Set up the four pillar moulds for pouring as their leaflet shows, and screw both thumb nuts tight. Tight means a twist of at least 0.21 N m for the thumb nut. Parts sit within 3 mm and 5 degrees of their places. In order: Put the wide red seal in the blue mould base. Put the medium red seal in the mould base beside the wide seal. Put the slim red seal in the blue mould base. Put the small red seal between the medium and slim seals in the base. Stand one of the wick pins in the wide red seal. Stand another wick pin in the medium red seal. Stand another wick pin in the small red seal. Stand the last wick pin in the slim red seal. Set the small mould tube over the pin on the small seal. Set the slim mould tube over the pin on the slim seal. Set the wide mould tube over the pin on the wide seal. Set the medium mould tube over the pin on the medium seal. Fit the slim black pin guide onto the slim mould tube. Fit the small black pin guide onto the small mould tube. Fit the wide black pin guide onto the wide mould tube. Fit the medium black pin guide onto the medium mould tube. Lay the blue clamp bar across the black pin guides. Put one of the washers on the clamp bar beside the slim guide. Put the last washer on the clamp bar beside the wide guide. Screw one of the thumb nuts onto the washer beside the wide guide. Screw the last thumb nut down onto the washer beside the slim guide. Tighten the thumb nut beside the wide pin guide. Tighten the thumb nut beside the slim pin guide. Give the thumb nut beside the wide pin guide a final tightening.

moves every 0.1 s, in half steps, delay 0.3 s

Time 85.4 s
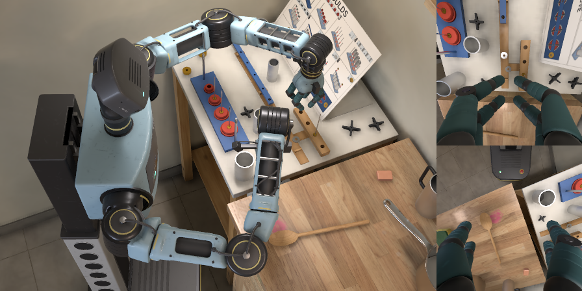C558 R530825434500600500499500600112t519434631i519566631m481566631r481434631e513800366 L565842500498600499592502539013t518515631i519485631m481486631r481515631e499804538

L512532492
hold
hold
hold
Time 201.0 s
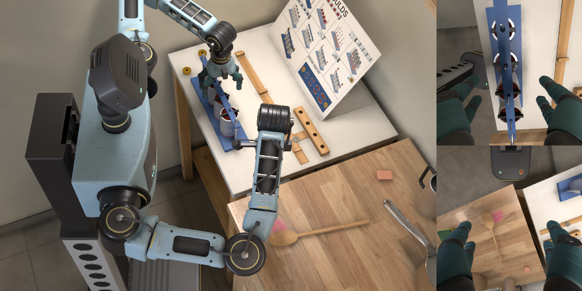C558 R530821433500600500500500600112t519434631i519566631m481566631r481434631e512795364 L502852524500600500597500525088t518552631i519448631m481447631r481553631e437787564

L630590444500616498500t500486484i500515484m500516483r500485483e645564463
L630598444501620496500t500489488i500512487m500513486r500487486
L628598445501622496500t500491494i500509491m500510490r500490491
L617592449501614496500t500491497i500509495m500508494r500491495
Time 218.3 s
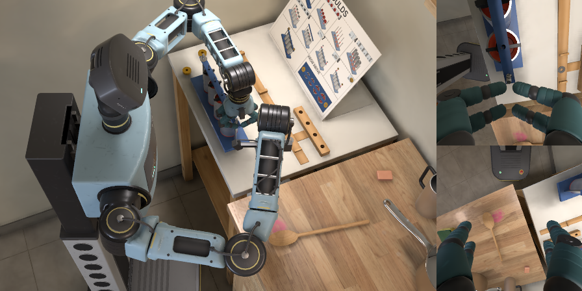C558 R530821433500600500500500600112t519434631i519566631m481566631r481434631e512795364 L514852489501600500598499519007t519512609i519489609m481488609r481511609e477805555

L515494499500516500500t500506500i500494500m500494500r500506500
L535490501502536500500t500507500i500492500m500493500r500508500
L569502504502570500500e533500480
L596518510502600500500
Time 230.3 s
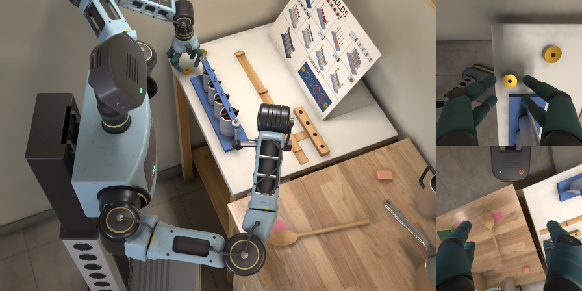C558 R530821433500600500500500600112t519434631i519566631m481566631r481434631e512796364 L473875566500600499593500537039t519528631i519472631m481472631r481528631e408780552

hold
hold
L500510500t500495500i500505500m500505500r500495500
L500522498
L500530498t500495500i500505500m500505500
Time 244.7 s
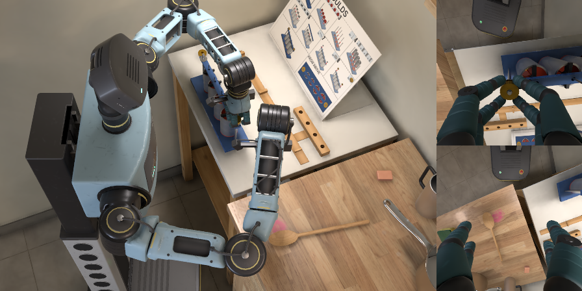C558 R530821433500600500500500600112t519434631i519566631m481566631r481434631e512795364 L513853493500600500476500597009t519512631i519487631m481488631r481513631e473808556

L498498500500644498500i500508496m500506497r500493497
L498498500500650500500t499495498i500509496m500507497r500492497e504490499
L498498500502652500500t499495498i500510496m500508497r500491497
L498498498502654500500t499494498i500511496m500509496r500491496
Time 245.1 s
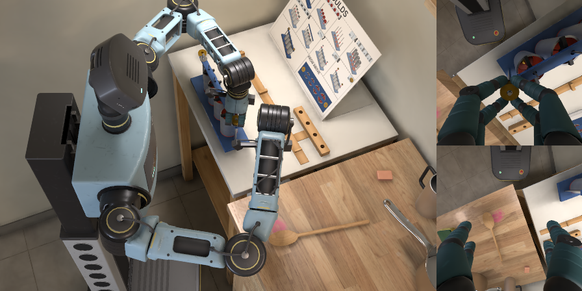C558 R530821433500600500500500600112t519434631i519566631m481566631r481434631e512795364 L513853493501600500527500596003t519509630i519490630m481492630r481509630e472808557

L498498498500654500500i500511495m500510496r500491496
L498498498500654500500m500509496
L498498498500654500500t499496498i500509496m500508497r500493497
L498498498500654498500t499497499i500508497m500506498r500494498
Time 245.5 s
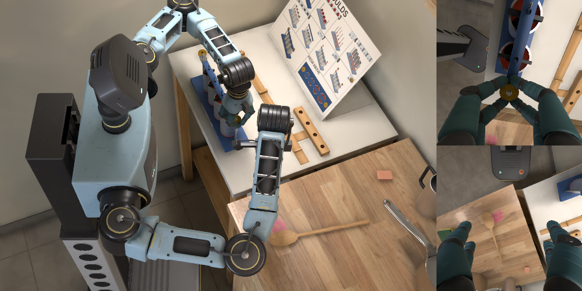C558 R530821433500600500500500600112t519434631i519566631m481566631r481434631e512795364 L513853493500600500588500547001t519508630i519491630m481492630r481508629e473806557

L498496498500654500500t499498499i500506498m500505498r500495498
L498498498500654500500m500504498r500496498
L498498498500654500500i500505498r500497499
L498498498500654500500t499499500m500503499
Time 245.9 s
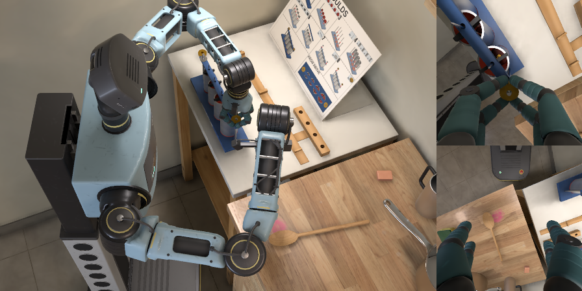C558 R530821433500600500500500600112t519434631i519566631m481566631r481434631e512795364 L513853493500600500594500467001t519508630i519491630m481492630r481508630e473806557

L498498498500652498500i500504499r500498500
L498496498500652498500e502490500
L498498498500654500500m500503499
L498498498500654500500t500499500i500503499m500502500r500498500
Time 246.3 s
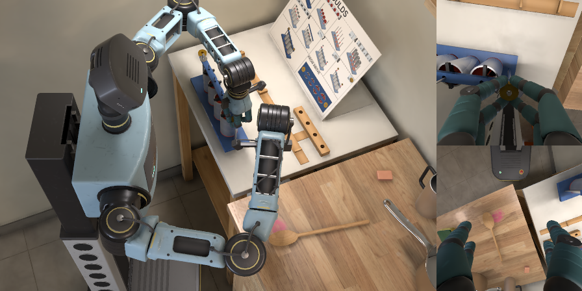C558 R530821433500600500500500600112t519434631i519566631m481566631r481434631e512795364 L513853493500600500540500408002t519508630i519490630m481491630r481509630e473806557

L498498498500654500500t499500500r500499500
L498498498500654500500i500502500m500501500
L498498498500654500500
L498498498500654500500i500501500m500500499r500500499
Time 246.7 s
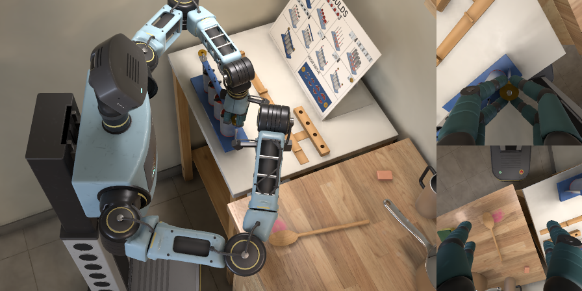C558 R530821433500600500500500600112t519434631i519566631m481566631r481434631e512795364 L513853492500600500460500408002t519509631i519490631m481491631r481509631e473805557

L498498498500654500500
L498498498500654500500t500501500
L498498498500654500500
L498498498500652500500m500500501
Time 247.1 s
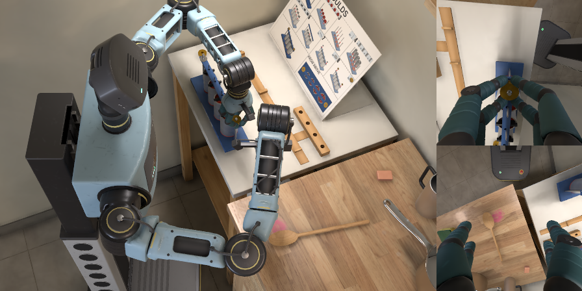C558 R530821433500600500500500600112t519434631i519566631m481566631r481434631e512795364 L513853492500600500406500467003t519509631i519490631m481491631r481510631e473804557

L496498497502646500500t499500500r500499500e504492501
L496498497502608500500t499499500i500502499m500501500r500498500
hold
L498498498500528500500
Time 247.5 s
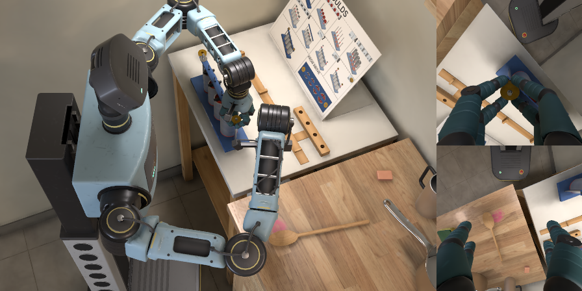C558 R530821433500600500500500600112t519434631i519566631m481566631r481434631e512795364 L513853492500600500412500547004t519510631i519490631m481491630r481511630e473804557

hold
Li500501500m500499500r500499500
hold
hold
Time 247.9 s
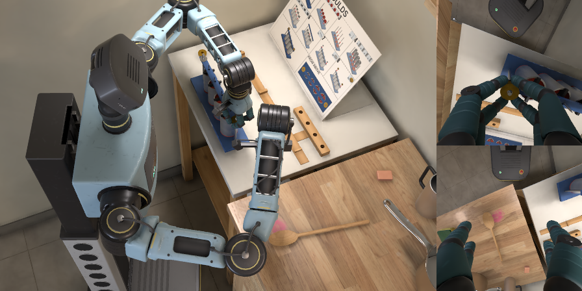C558 R530821433500600500500500600112t519434631i519566631m481566631r481434631e512795364 L513853492500600500435500576003t519510631i519490631m481491631r481510631e473803557

L498498498500498500500t499500500i500501499
L498498498500488500500t500502500i500499499m500498500r500501500
L498498498500450500500t500505500i500495500m500495501r500504500
L498498498500406500500t500507500i500493500m500493500r500506500
L496498499500372500500i500493500m500493500r500507500
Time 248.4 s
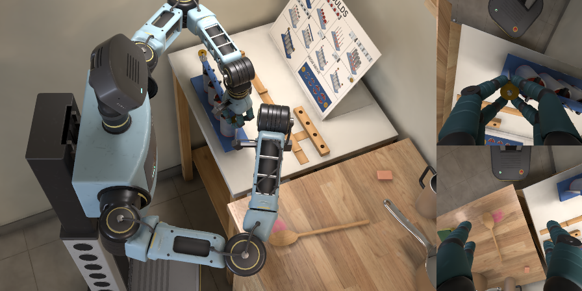C558 R530821433500600500500500600112t519434631i519566631m481566631r481434631e512795364 L513853492500600500435500576004t519510631i519490631m481491631r481510631e473803557

L496500499500354500500t499504500i500496500m500496500r500506500
L496500499500348500500t500501500r500502500
L498500498500346500500
L498498498500346500500
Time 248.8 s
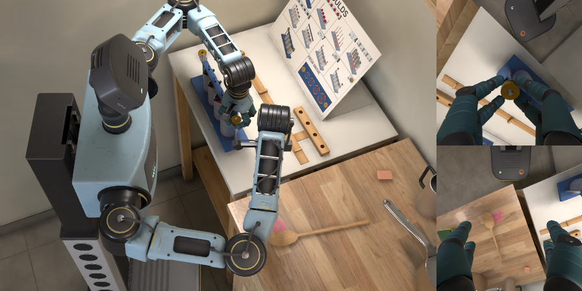C558 R530821433500600500500500600112t519434631i519566631m481566631r481434631e512795364 L513853492500600500407500537016t519516631i519484631m481484631r481516631e473803557

L498498498500346500500
L496498497500344500500
L496498497500344498500
L496498497500344498500
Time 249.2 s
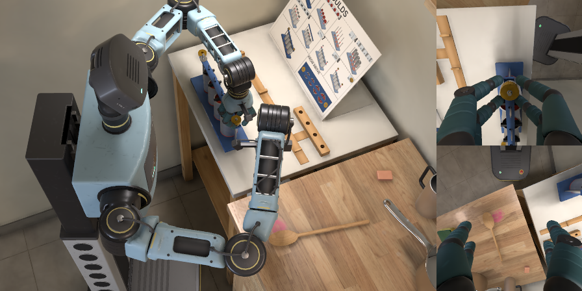C558 R530821433500600500500500600112t519434631i519566631m481566631r481434631e512795364 L513853492500600500410500457018t519517631i519483631m481483631r481517631e473804557

L498500498500344500500e502498498
L498500498500346500500
L498500500500344500500
L496498499500346500500
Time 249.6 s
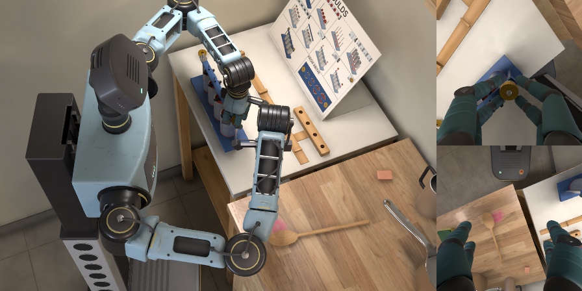C558 R530821433500600500500500600112t519434631i519566631m481566631r481434631e512795364 L513853492500600500471500404018t519517631i519483631m481483631r481517631e473805557

L496498497500344500500
L496498497500344500500
L498498498500344500500
L498498498500346500500
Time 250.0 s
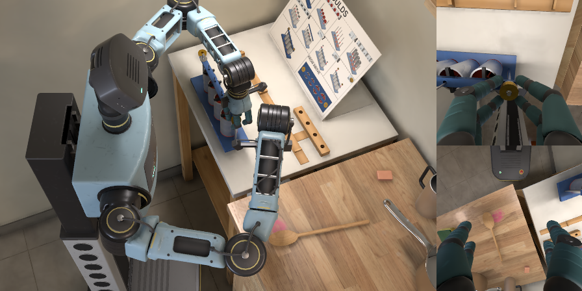C558 R530821433500600500500500600112t519434631i519566631m481566631r481434631e512795364 L513853493500600500551499414018t519517631i519483631m481483631r481517631e473805557

L498500500500346500500
L498500500500346500500
L498498500500344500500
L496498497500344500500e505500497
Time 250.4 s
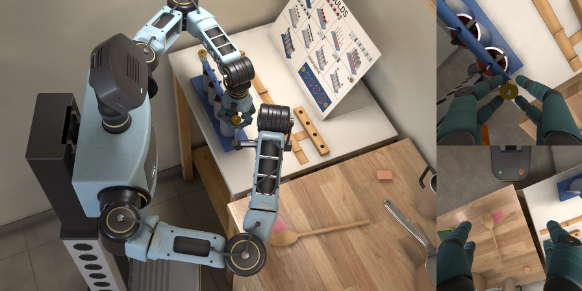C558 R530821433500600500500500600112t519434631i519566631m481566631r481434631e512795364 L513853493501600500598499480018t519517631i519483631m481483631r481517631e473806557

L496498497500344500500
L498498498500344500500
L498500498500344500500
L498500498500346500500
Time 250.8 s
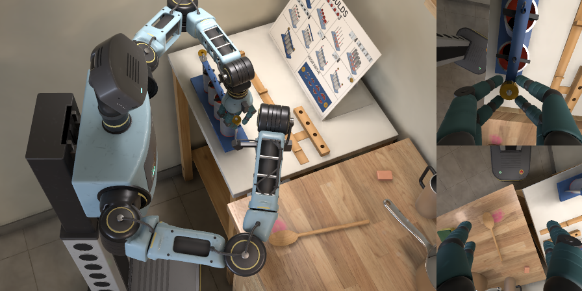C558 R530821433500600500500500600112t519434631i519566631m481566631r481434631e512795364 L513853493501600500581499559018t519517631i519483631m481483631r481517631e472807557

L498500498500352500500
L498498500500392500500
L498498500500436500500
hold
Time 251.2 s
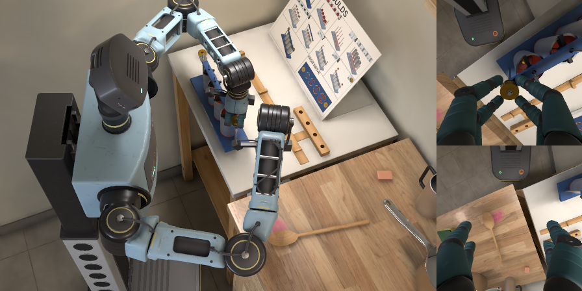C558 R530821433500600500500500600112t519434631i519566631m481566631r481434631e512795364 L513853493500600501511499599018t519517631i519483631m481483631r481517631e473807557

hold
hold
hold
L498500498500502500500t500495500i500505500m500505500r500495500
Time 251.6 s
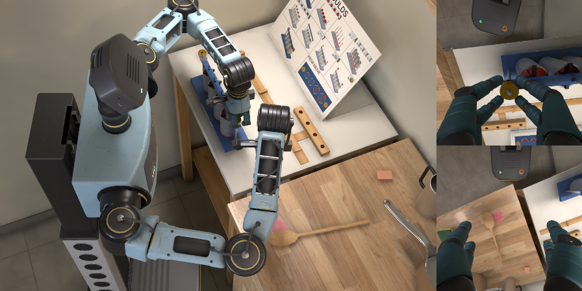C558 R530821433500600500500500600112t519434631i519566631m481566631r481434631e512795364 L513853493500600501474499596018t519517631i519483631m481483631r481517631e473808556

L498500498500504500500
L498500498500512500500t500495500i500505500m500505500r500495500
L498498498500524500500t500498499i500504499m500503499r500496499
L498498498500560500500t500492497i500512495m500511495r500488495
L498498498500600500500i500512495m500511495
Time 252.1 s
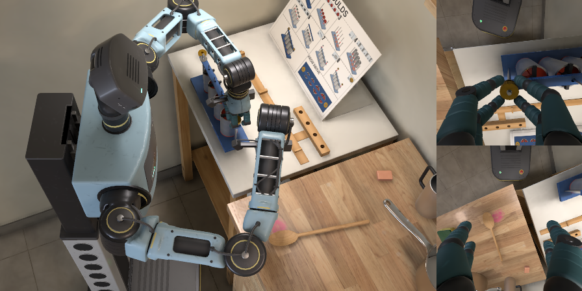C558 R530821433500600500500500600112t519434631i519566631m481566631r481434631e512795364 L513853493500600501474499597012t519514631i519486631m481486631r481514631e473808556

L498498498500630500500t500494498i500508497m500508497r500492497
L498498498500644500500i500509496m500507497r500493497
L498498500500650500500t499495498i500510496m500507497r500492497
L498498500500652498500t499494497i500512495m500509496r500491496e502490500
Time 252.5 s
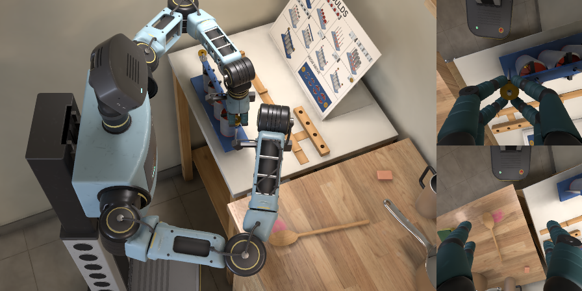C558 R530821433500600500500500600112t519434631i519566631m481566631r481434631e512795364 L513853493500600500499500600004t519510630i519490630m481492629r481509630e473808556

L498498500500654498500t499493497r500490496
L498498498500654498500i500513494m500510495
L498498498500654500500i500512495m500509496
L498498498500654500500
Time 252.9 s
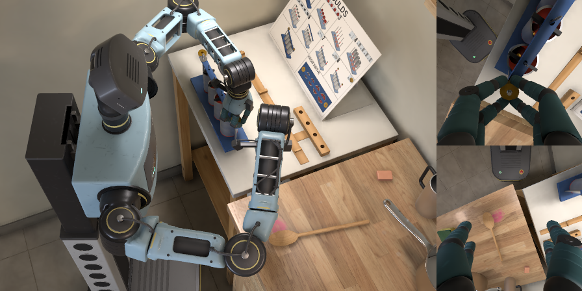C558 R530821432500600500500500600112t519434631i519566631m481566631r481434631e512795364 L513853493500600500570500571003t519509630i519490630m481493629r481508629e473807557

L498496498500654500500t499495498i500511495r500492496
L498496498500654500500i500511496m500508497
L498498498500654500500t499496499i500510496m500507497r500493497
L498498500500654498500
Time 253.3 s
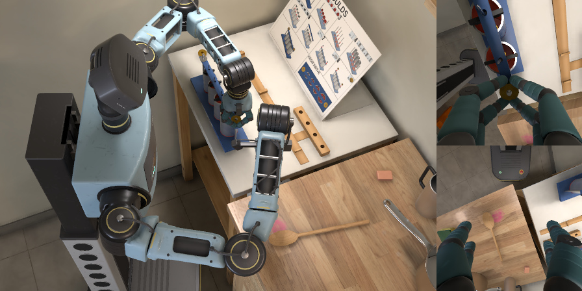C558 R530821433500600500500500600112t519434631i519566631m481566631r481434631e512795364 L513853493500600500600500497002t519508629i519490630m481493629r481507629e473806557

L498498500500654498500i500509496m500507497
L498498500500652498500t499497499i500508497m500506498r500494498
L498498498500652500500i500507497m500505498r500495498e504490499
L498498498500654500500t499498499i500506498m500503499r500496499
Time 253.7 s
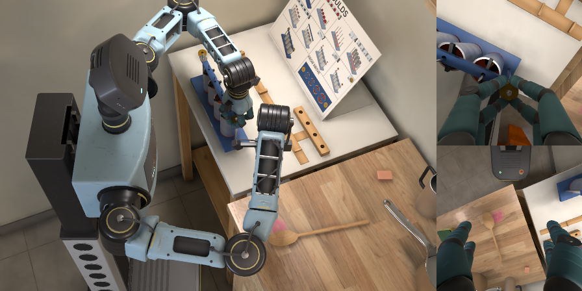C558 R530821433500600500500500600112t519434631i519566631m481566631r481434631e512795364 L513853493500600500566500425001t519508630i519490630m481492629r481507630e473806557

L498496498500654500500t499499499i500505498r500497499
L498496498500654500500t499499500i500504499m500502500r500498499
L498498498500654500500m500501500r500498499
L499498496500654500500i500504499
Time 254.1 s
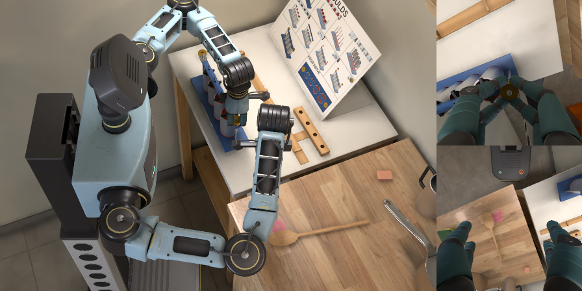C558 R530821433500600500500500600112t519434631i519566631m481566631r481434631e512795364 L513853493500600500490500401002t519508630i519490630m481492630r481508630e473805557

L499498496500654500500t500499500
L499498496500654500500i500503499m500501500r500499500
L499498496500654500500m500500501
L499498496500654500500t499500499i500502499
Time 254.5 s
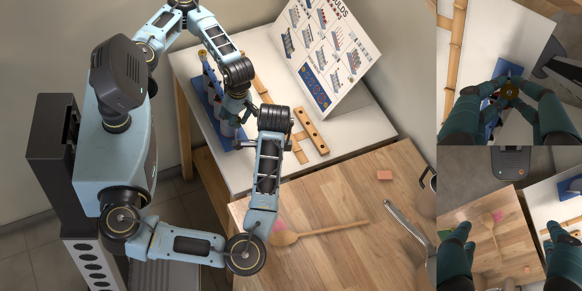C558 R530821433500600500500500600112t519434631i519566631m481566631r481434631e512795364 L513853492500600500420500440003t519509631i519490631m481492630r481509630e473804557

L499498496500654500500t499499500m500499500r500499500
L498498498500646500500i500502500
L496498497500608500500t499499500r500499500
hold
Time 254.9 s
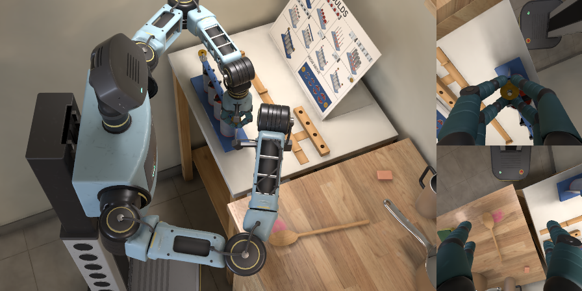C558 R530821433500600500500500600112t519434631i519566631m481566631r481434631e512795364 L513853493500600500402500518003t519509631i519490631m481492631r481510631e473804557

Li500502499
hold
hold
hold
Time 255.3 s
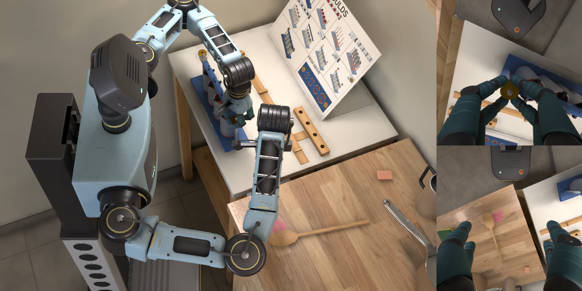C558 R530821433500600500500500600112t519434631i519566631m481566631r481434631e512795364 L513853492500600500432500573004t519509631i519489632m481491630r481510631e473804557

Li500501500
L498498498500490500500t500502500i500499500m500498501r500501500
L498498498500450500500t500505500i500496500m500494501r500505500
L498500498500406500500t499507500i500494500m500492501r500507500e502496500
L496500497500372500500t499506500m500492500r500507500
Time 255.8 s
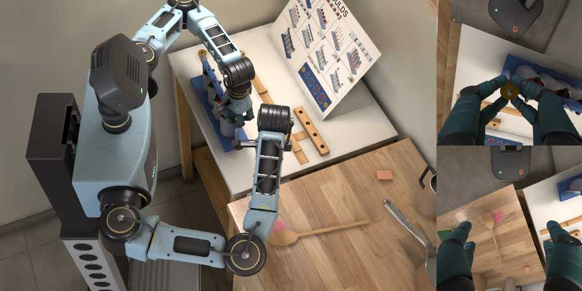C558 R530821433500600500500500600112t519434631i519566631m481566631r481434631e512795364 L513853493500600500435500576004t519509631i519489631m481491630r481510631e473804557

L498500500500354500500t499504500m500495500r500505500
L498498500500348500500t500502500m500498500r500502500
L498498500500346500500
L498498498500346500500
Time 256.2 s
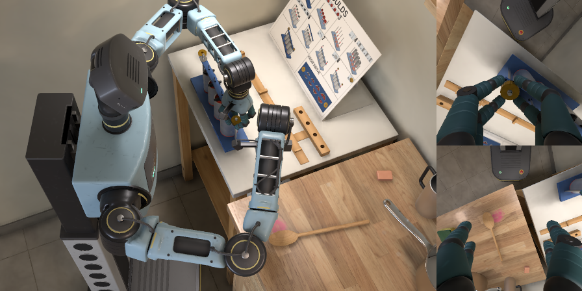C558 R530821433500600500500500600112t519434631i519566631m481566631r481434631e512795364 L513853492500600500411500546015t518516631i519485631m481485631r481515631e473804557

L496498497500344498500
L496500497500344500500
L496500497500344500500
L498498498500346500500
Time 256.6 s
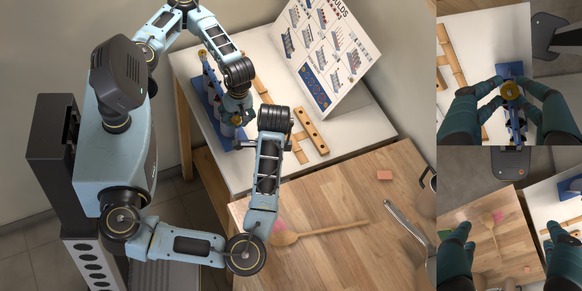C558 R530821433500600500500500600112t519434631i519566631m481566631r481434631e512795364 L513853492500600500406500467018t518517631i519483631m481483631r481517631e473804557

L498498498500346500500
L498498498500346500500
L496498499500344500500e503498496
L498498500500344500500
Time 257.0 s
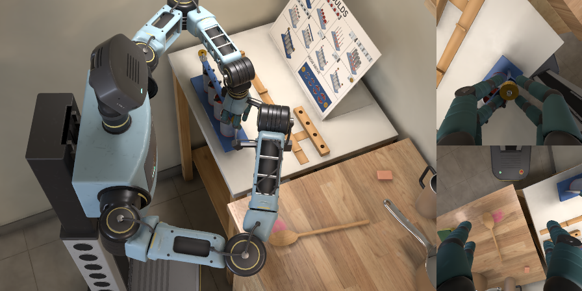C558 R530821433500600500500500600112t519434631i519566631m481566631r481434631e512795364 L513853492500600500461499408018t518518631i519483631m481483631r481517631e473805557

L498498500500344500500
L498500498500344500500
L498500498502344500500
L498498498502346500500
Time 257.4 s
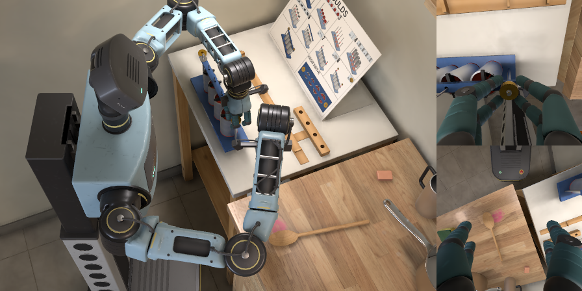C558 R530821433500600500500500600112t519434631i519566631m481566631r481434631e512795364 L513853493500600499542499409018t518518631i519483631m481483631r481517631e472805557

L498498498500346500500
L496498497500346500500
L496498497500344500500
L496498497500344500500e502498500
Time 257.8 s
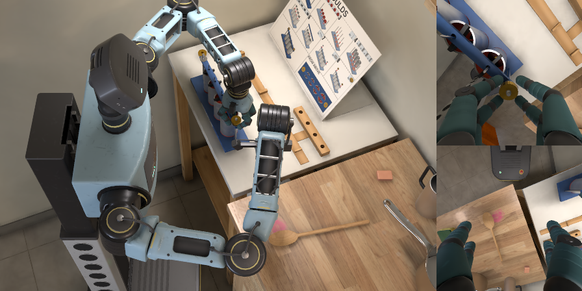C558 R530821433500600500500500600112t519434631i519566631m481566631r481434631e512795364 L513853493500600500595500470018t518518631i519483631m481483631r481517631e473806557

L498500498500344500500
L498500498500344500500
L498500498500344500500
L498498498500346500500
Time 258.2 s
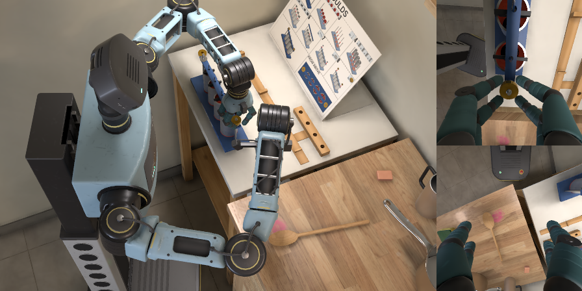C558 R530821433500600500500500600112t519434631i519566631m481566631r481434631e512795364 L513853493501600500586500550018t518518631i519483631m481483631r481517631e473807557

L498498500500352500500
L498498500500392500500
L498498500500436500500
hold
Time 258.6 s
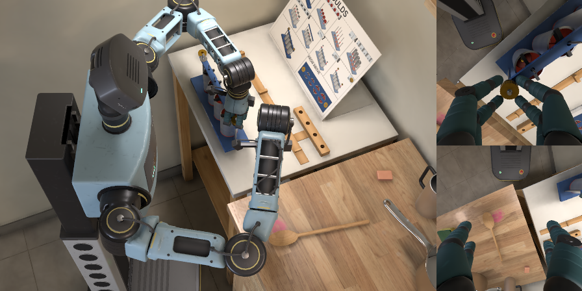C558 R530821433500600500500500600112t519434631i519566631m481566631r481434631e512795364 L513853493500600500521500598018t518518631i519483631m481483631r481517631e473807557

hold
hold
hold
L496500497500502500500t500495500i500506500m500506500r500495500
